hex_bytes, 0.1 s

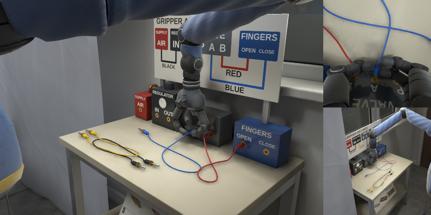R 104 410 999, 1 100 3, -74 -1 68, 13, tips 0 -18 158, 15 19 161, -15 17 160. Camera 447, 0 29 96, 100 1 0

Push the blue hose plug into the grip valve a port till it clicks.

800800800800800800EE78007E78018007E97FD8007E77FB
